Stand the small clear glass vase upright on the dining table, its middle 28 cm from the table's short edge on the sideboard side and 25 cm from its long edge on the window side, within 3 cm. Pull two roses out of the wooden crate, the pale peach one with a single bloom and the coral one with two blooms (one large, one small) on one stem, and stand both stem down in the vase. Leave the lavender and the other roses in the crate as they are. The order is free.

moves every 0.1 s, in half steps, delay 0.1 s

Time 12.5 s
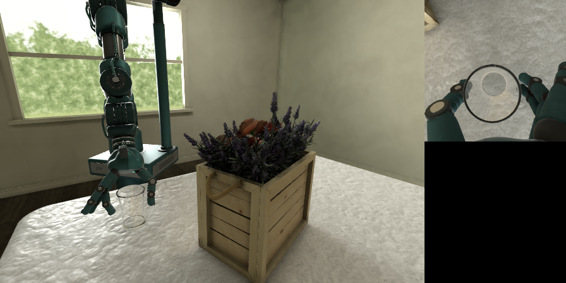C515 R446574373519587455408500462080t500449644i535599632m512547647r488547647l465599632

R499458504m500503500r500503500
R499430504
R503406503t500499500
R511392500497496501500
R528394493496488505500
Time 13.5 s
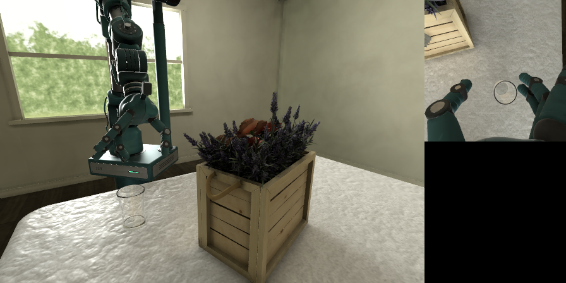C515 R463535372522585453419489443073t500453644i535601630m512545647r488544647l465601630

R586422498490470509500m500488500r500489500
R589422497490470509500t500506500m500490500r500495500
R588426493490470509500t500507500m500495500r500495500
R594434484491468512500t500504500m500497500r500496500
R594452471491468512500t500505500
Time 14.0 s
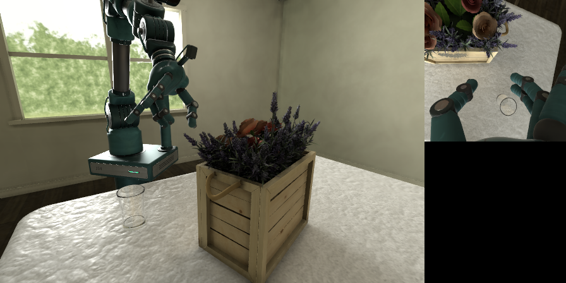C515 R485516371527584452437478425053t500462644i535601630m512533647r488533647l465601630

R588474458489468511500t500501500r500499500
R570492456491474507500t500505499i500500499m500495499r500496499l500500499
R548502464494480504500t500501500i500501499m500499500r500499500l500501499
R526504478497490503500t500502500m500499500r500499500
R511504489t500502500m500501500r500501500
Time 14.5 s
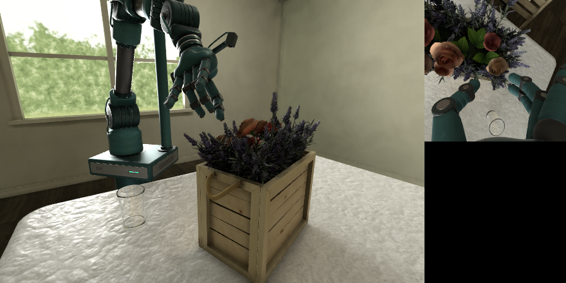C515 R501513363530583453454470416047t500465644i535600632m512530647r488531647l465600632

Ri500503497m500501500l500503497
R500500500i500503497
Rl500503497
R500500500
R500508496
R500520487
R504538478500498500500
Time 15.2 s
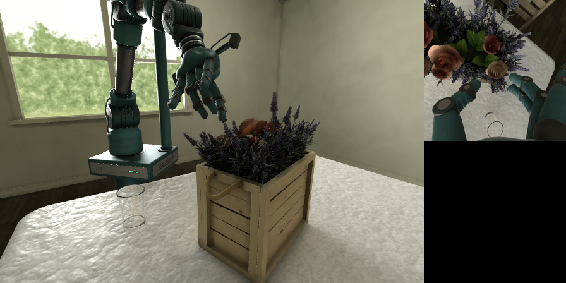C515 R501515361530583453455469416047t500466644i535600631m512531647r488531646l465600631

R509550469
R513552471
R514544475
R511532481
R507524486
